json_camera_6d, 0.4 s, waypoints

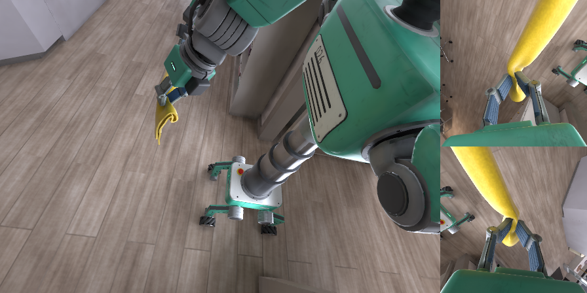R -102 -283 524, -62 35 70, -54 -84 -7, 7. L -123 -108 418, -62 35 70, 67 -21 71, 7. Base. Camera 853, 19 -50 -85
{"right": {"position": [-0.102, -0.283, 0.524], "rotation": [-0.561, 0.423, -0.712, -0.543, -0.837, -0.069], "gripper": 0.007}, "left": {"position": [-0.123, -0.108, 0.418], "rotation": [-0.399, -0.911, 0.105, 0.674, -0.214, 0.707], "gripper": 0.007}, "base": [0.000, 0.000, 0.000]}

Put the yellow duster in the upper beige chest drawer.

{"right": {"position": [-0.102, -0.283, 0.524], "rotation": [-0.563, 0.419, -0.712, -0.540, -0.839, -0.067], "gripper": 0.004}, "left": {"position": [-0.123, -0.108, 0.418], "rotation": [-0.396, -0.912, 0.108, 0.676, -0.211, 0.706], "gripper": 0.004}, "base": [0.130, 0.002, -0.001]}
